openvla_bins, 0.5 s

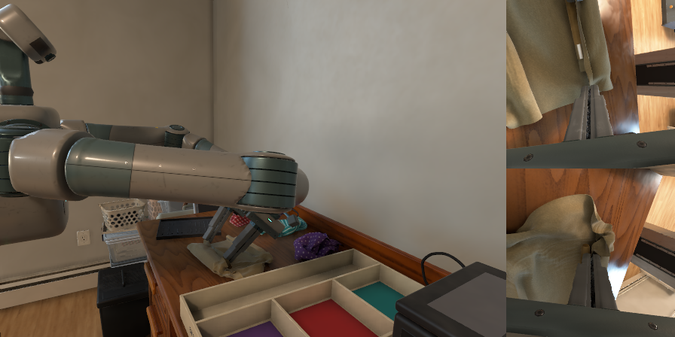R -66 246 817, -67 74 -4, -62 -59 -51, 2. L -144 222 940, -49 80 -35, -62 -60 -51, 2. Base. Camera 423, 2 -98 -18

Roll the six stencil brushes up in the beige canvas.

132 133 133 125 127 135 0 132 133 132 125 127 134 0 128 128 128
